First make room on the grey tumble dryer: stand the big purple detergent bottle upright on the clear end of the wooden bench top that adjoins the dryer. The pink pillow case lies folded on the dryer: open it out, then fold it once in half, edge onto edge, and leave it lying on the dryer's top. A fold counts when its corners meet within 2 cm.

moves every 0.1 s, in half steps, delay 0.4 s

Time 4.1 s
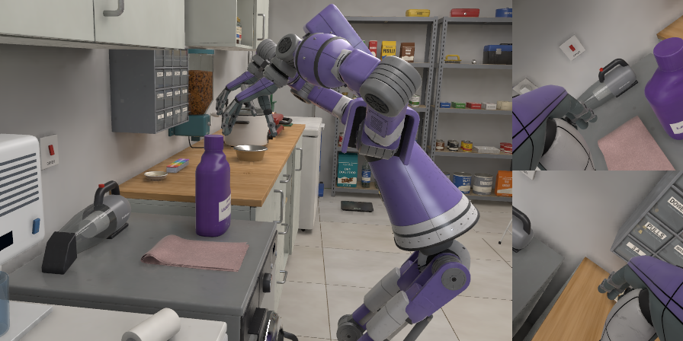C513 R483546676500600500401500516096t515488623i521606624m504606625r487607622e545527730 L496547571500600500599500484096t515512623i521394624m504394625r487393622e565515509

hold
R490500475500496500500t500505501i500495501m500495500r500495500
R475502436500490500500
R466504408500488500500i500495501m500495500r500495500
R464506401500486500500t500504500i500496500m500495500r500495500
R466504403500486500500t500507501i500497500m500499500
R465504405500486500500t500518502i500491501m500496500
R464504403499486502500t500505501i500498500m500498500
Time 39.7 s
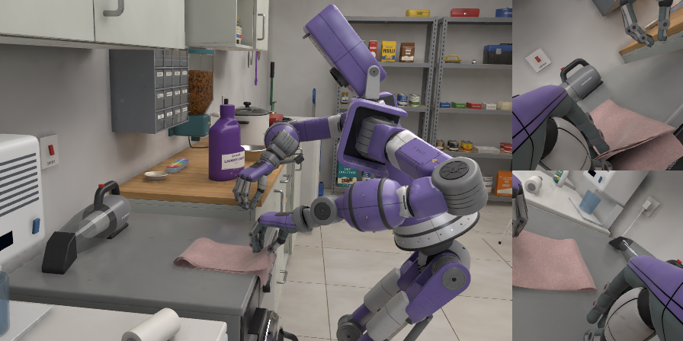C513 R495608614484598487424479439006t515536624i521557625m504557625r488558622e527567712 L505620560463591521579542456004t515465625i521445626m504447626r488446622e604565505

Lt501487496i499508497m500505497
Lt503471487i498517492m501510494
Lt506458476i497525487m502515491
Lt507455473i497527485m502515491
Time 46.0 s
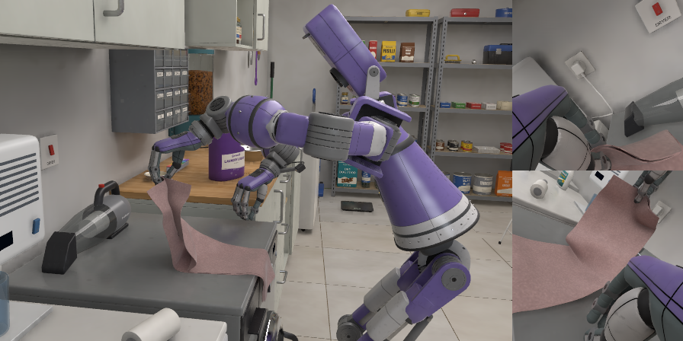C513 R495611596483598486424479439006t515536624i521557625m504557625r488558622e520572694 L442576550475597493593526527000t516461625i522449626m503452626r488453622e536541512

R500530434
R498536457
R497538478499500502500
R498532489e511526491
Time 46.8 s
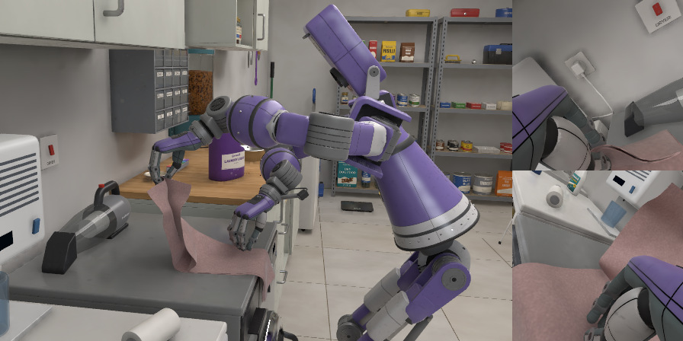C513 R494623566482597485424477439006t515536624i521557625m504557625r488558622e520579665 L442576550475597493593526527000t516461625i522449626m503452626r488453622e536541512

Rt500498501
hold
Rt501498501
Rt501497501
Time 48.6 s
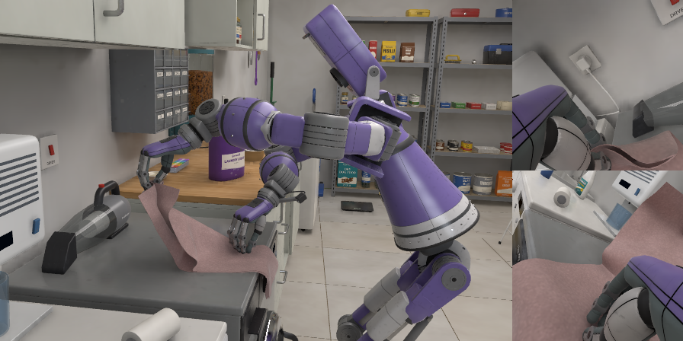C513 R494625570482597483429475434005t517537624i521557625m504557625r488558622e521582671 L437577545475597492592526530000t516461625i522449626m503452626r488453622e534541513

R493504563502480501500t497494501 L540532459505466491500
R494504559500480500500 L541534461503466491500
R493504551501484498500 L540534469503470492500
R493504538501488498500t498493502 L541530478504478495500i496528485
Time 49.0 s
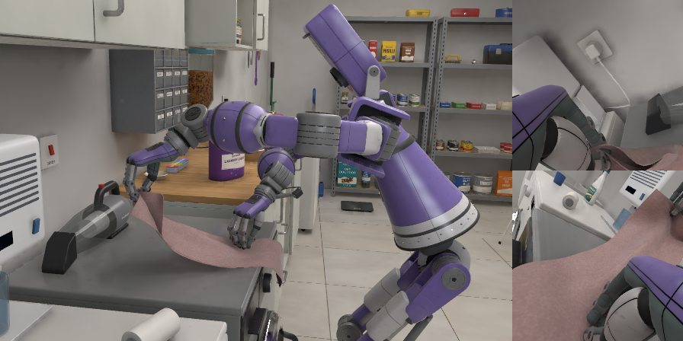C513 R493625581484597481437475427005t516538624i521557625m504557625r488558622e521581682 L431582536479597491588523541000t516461625i522449626m503452626r488453622e531541515

R494504530501490498500t499493502 L543530481504482495500
R494504530501492498500t499493502 L543530481504482495500
R493504532500492500500t499492502 L542532483504484495500
R496504530502492501500 L542530483504484495500
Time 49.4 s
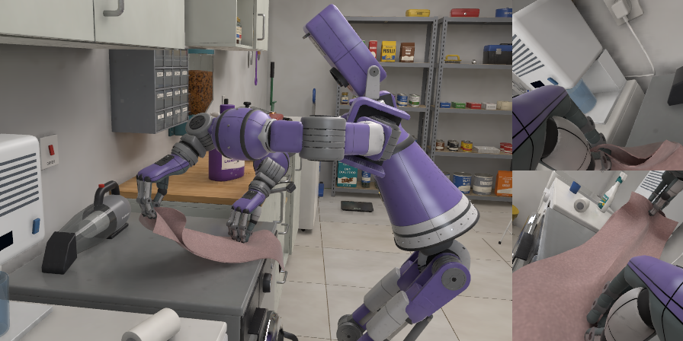C513 R492625591486597480446475420005t515538624i521557625m504557625r488558622e521575695 L439588529486598490579517559000t516460625i522448626m503453626r488453622e533542513

R496506530503492499500 L542530483504482495500e519516488
R494506530501492498500 L542532483504482495500
R493504525500492500500 L541532487504484495500
R491504520500494500500t499491502 L541530491503486497500
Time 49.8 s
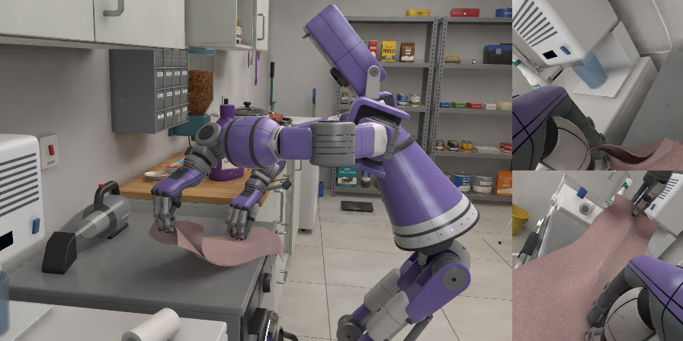C513 R491625597488597478452475416005t515537624i521557625m504557625r488558622e522571700 L450596524491599492570512570000t516460625i522448626m503453626r488453622e538545510

R492506518501496498500 L541532493505486498500
R491506520503494499500t498492501 L542534494506486496500
R491506520502494501500e499470504 L542534494506486496500
R489506519500494500500e497466501 L540534495503486497500
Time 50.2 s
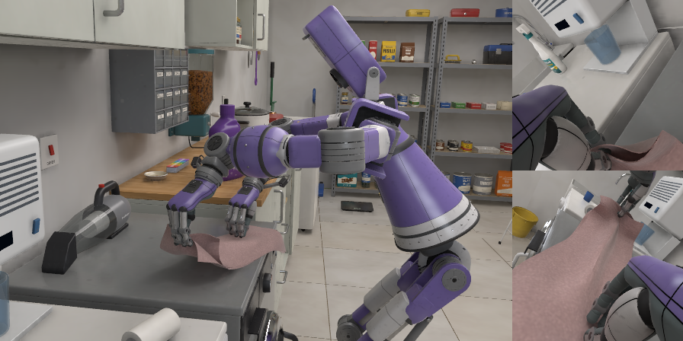C513 R490625602489597478457475413006t515537625i521557625m504557625r488558622e523567705 L459603521495600494561508579000t516460625i522448626m503453626r488453622e543548507

R492506518500494500500e496462499 L540534495503486497500
R492506516t497492502e495460496 L541536493506486496500
R490504516503496499500e493456489 L535538491513480494500
R488504517503494499500e493452485 L528544493518476491500
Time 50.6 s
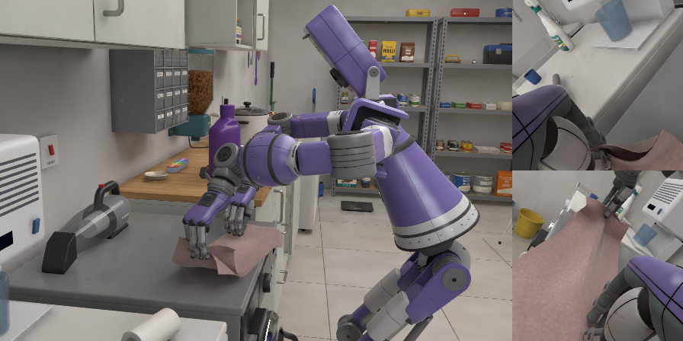C513 R489625605490597478461475411006t516536624i521557625m504557625r488558622e522562706 L469610520497600497552504585000t516460625i522448626m503453626r488453622e547549505

R489506513e495468490 L515530494513484494500
R495506509500500500500e499488497 L505512498
hold
Rt497492501
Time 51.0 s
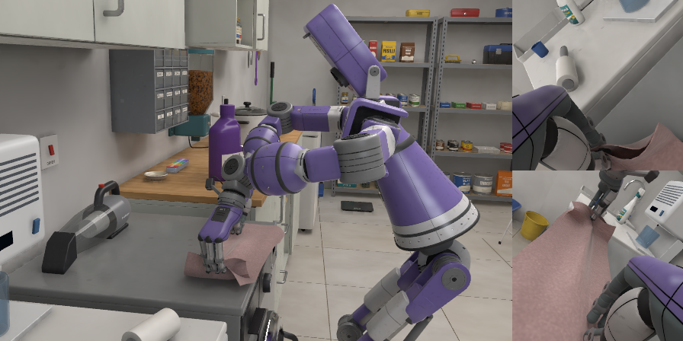C513 R487625608491597477464476410007t515536625i521557625m504557625r488558622e521553705 L477618519501600504540496591000t516460625i522448626m503453626r488453622e551551504

hold
hold
hold
Rt498493501
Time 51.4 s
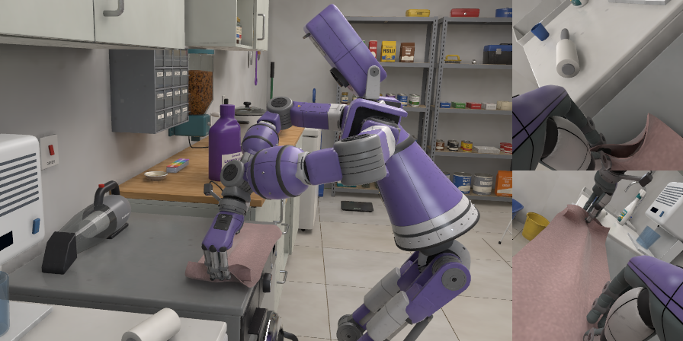C513 R486625609491597477465475410007t515536625i521557625m504557625r488558622e521548703 L479621518503600508536491593000t516460624i522448626m503453626r488453622e551551504

hold
hold
hold
hold
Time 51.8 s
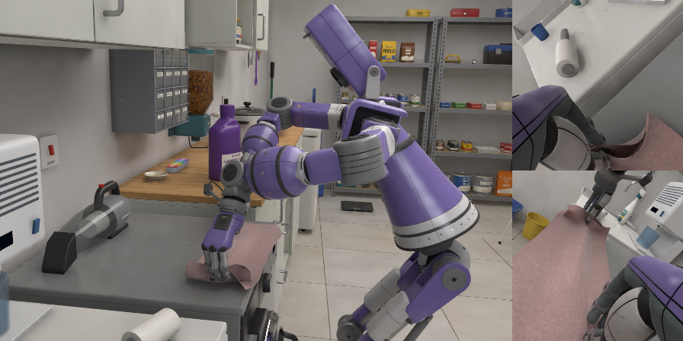C513 R486625609491597477465475410007t515536624i521557625m504557625r488558622e520548703 L479621518503600508536491593000t516460624i522448626m503453626r488453622e551551504

R497504501 L501500498
R498504493t497494502 L502500488
R498504487 L505500480
R499506489 L503500484
Rt499496501
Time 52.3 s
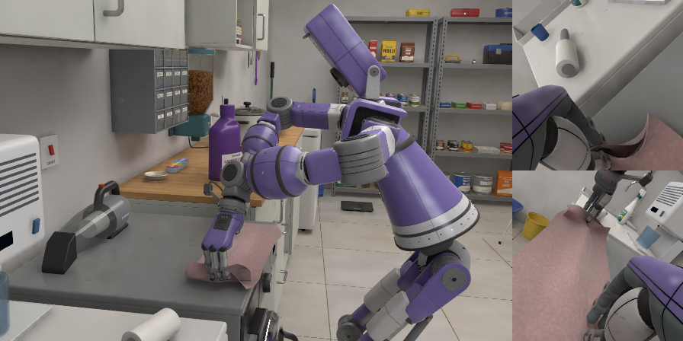C513 R486625609491597477465475410007t515536624i521557625m504557625r488558622e520548703 L478621518503600508536491593000t516460624i522448626m503453626r488453622e551551504

Rt500496501
Rt501497501
L501502498
Rt502497501
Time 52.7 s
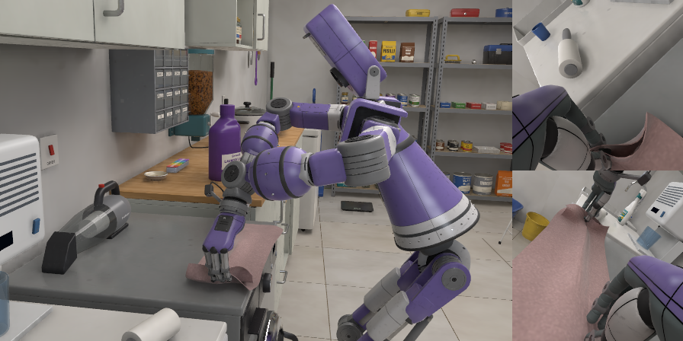C513 R486625607491597477465476409008t513534625i521557625m504557625r488558622e520549702 L479621516503600508536491593000t516460624i522448626m503453626r488453622e553552503

hold
Rt502496500 L499500497t503466481i497522489m502508494r500496500
R502506501 L498502493t500489494i499501499m501493499r499489500
L498504489t499510499i499488499m500484500r500485500
Rt502495501 L497506484t498515501i499485500m498480501r500483501
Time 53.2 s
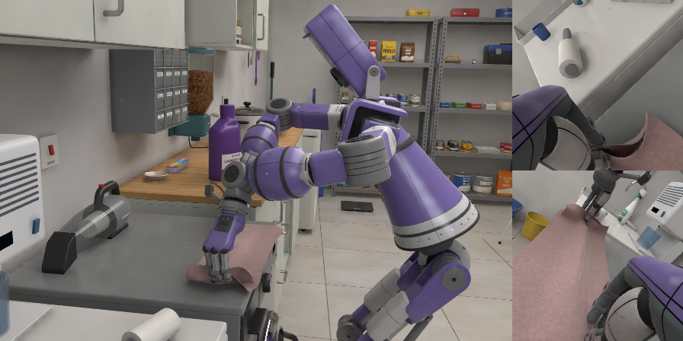C513 R486625607491597477465476409006t514536625i521557625m504557625r488558622e520549702 L479621516503600508536491593000t516460624i522448626m503453626r488453622e553552503

L498506482t498518501i499485498m499485500r500488500
L496506480t499510501i500493499m499494499
L495504477t500502500i500499499r500498499
L495500477m500501500
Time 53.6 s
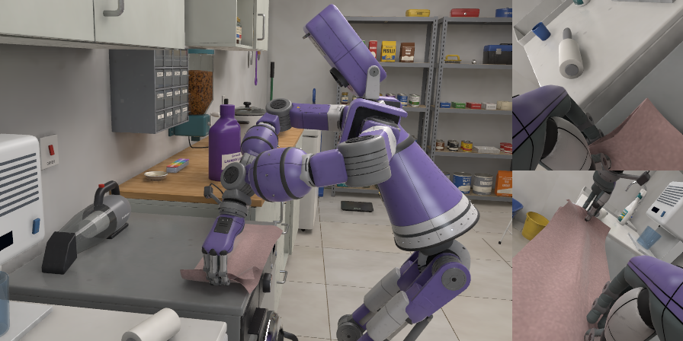C513 R486625607491597477465476409006t514537624i521557625m504557625r488558622e520550702 L479621514503600508536491593006t516463623i521441626m505442625r487441622e554552503

R502502501 L496494480t500498500
R502498501t501496502 L498488482i500501500
R501486503t501496502 L498474487
R499472502 L499462491
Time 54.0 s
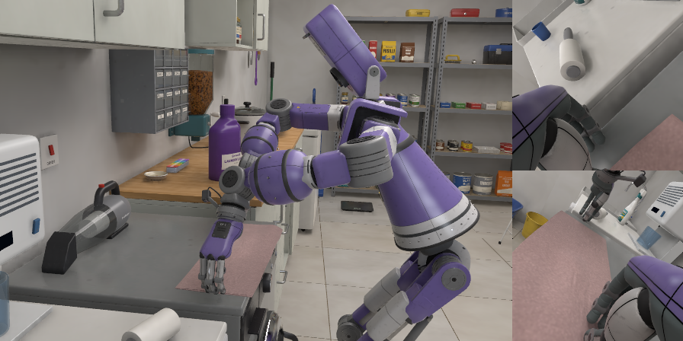C513 R486625607491597477465476409006t515536624i521557625m504557625r488558622e520550702 L478622509503600508536491593029t515475624i521431625m504432625r487432622e554552503

R500474500t500501500 L499468496
Rt499504499
hold
L499500502
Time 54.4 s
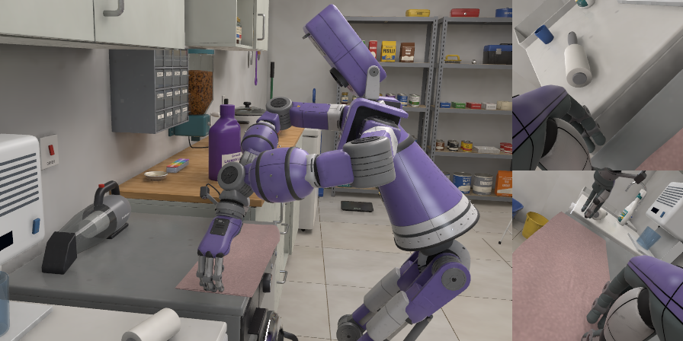C513 R486623607491597477465476409010t516532626i521557625m504557625r488558622e520549702 L478618506503600508536491593027t515474624i521432625m504432625r487432621e556552502

hold
hold
hold
R503482503503514499500t500497500i500503501m500504500r500504500 L502488513496514501500t500505500i500495501m500495500r500495500
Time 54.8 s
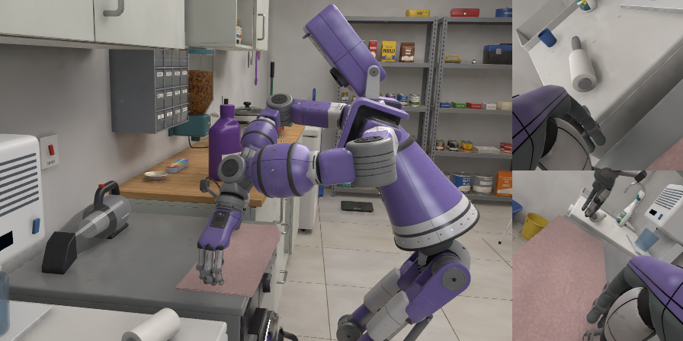C513 R486621607491597477465476409007t515535625i521557625m504557625r488558622e520545702 L478615505503600508536491593027t515474624i521432625m504432625r487432621e557552502

R504462508503530497500t500491500i500509501m500509500r500509500 L504476525492530504500t500510500i500490501m500490500r500490500
R502454513504538499500t500486500i500514500m500514500r500509499 L506470532492536506500t500515500i500485500m500485500r500486500
R502460511504538499500t500483500i500517500m500516500r500513500 L506472532492536506500t500512500r500488500
R504472512503538499500t500482500i500518500m500517500r500516500 L507480530494536504500
R510484514501536498500t500482500i500518500m500518500r500520500 L508486530496536505500
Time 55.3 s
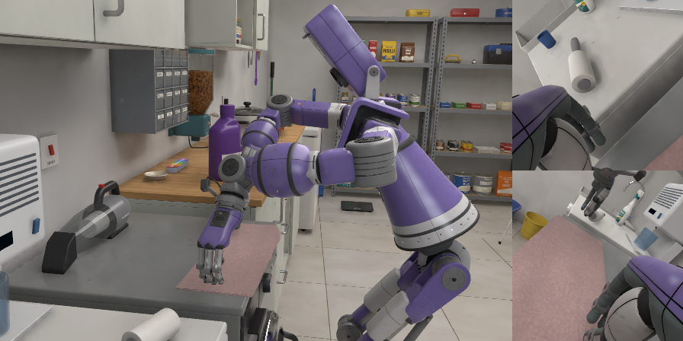C513 R486620607491597478464476410007t515536625i521558625m504557625r488558622e521548704 L478615506503600508537492593027t515474624i521432625m504432625r487432621e557552502

R512492515501536498500t500482499i500517499m500518499r500520500 L510490531497536508500
R512494515500538500500t500483499i500516499m500517499r500519500 L515494531497536508500
R514494515500538500500m500511500 L515496531498536506500
R514494515503538499500i500505500 L513498530500536506500
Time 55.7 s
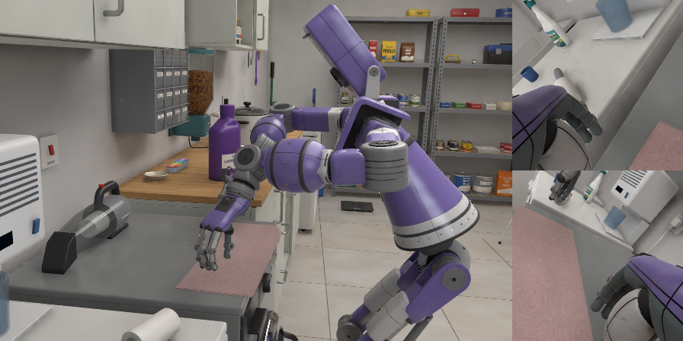C513 R487611610487598484438479425045t515517625i521577626m504577626r488574622e523554709 L479608513500600500563500578058t515489624i521417625m504417625r487416621e564554500

R512496515503536499500 L513498530499536508500
R512496513503536499500 L513498530499536508500
R516498514501538498500 L514496532497536508500
R523500512502536501500 L513496530497536508500
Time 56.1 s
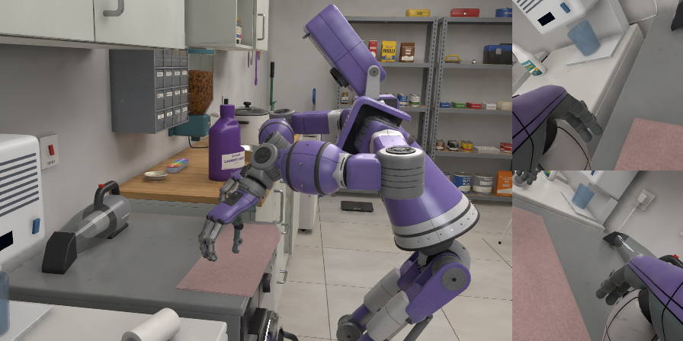C513 R489609613484598487421479442083t515498624i521596625m504596625r487596622e523558709 L481607519495600499579505561059t515490624i521416625m504416625r487415621e572557499

R545514505501532509500 L513496530500536506500e531500502
R565526495498530518500e480520436 L515496531500536506500e532500505
R573532491497526522500e478506418 L515498531500536506500
R567532491498518523500e480498411 L513496530499536508500
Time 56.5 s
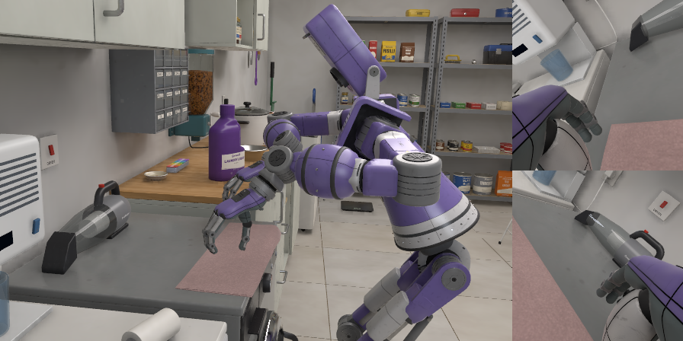C513 R492608617482598493407481469090t515494624i521599625m504599625r487599622e521560704 L484606526488599500594511534059t515490624i521416625m504416625r487415621e580560500

R553532493499510521500e486498417 L513498530497536508500
R539528497500504519500e491492429 L513498530498536506500
R522518499501500511500e496492456 L512498532500536506500
Re499496485 L514498532499536508500e517506506
